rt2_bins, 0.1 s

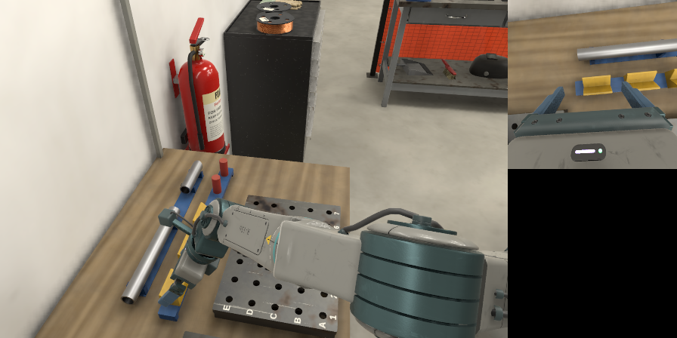R 682 10 953, 55 1 -84, 2 -100 0, 110. Base. Camera 407 406 1597, 19 -75 -63, -97 -23 -2

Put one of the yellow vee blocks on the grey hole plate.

0 130 126 123 128 128 130 28 128 128 128
